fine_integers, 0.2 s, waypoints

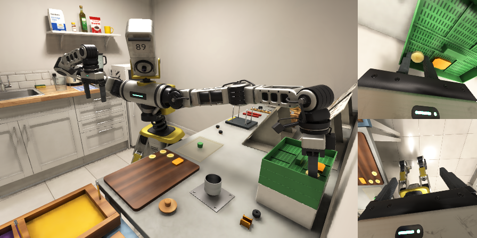R 281 -111 262, 0 0 -100, 0 -100 0, 110. L 230 783 164, 0 19 -98, -100 2 0, 31. Base. Camera 809 716 486, -78 -51 -35, -55 83 0
28090,-11088,26175,-31410,5,1,11000,22999,78277,16437,-20997,21431,2024,3139,0,0,0

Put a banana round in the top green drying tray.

28096,-11086,26155,-31411,5,0,11000,22999,78277,15936,-21055,21343,2097,2548,0,-3,2
